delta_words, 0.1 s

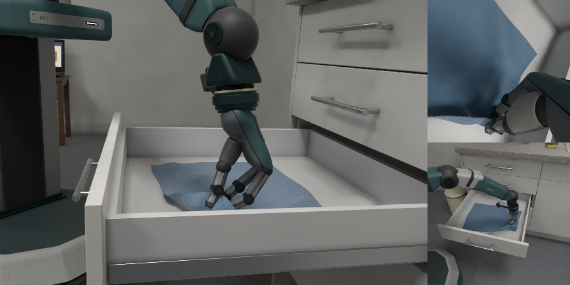R 19 213 514, -49 86 -16, 87 49 1, 0, tips 14 39 126, 23 50 126, 4 50 127. Camera 738, 1 23 97, 100 -5 0

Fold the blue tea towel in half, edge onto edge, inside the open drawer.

R left 13 up 7 away 1 ccw 10 tipleft 2t502520494i498490497m500493497
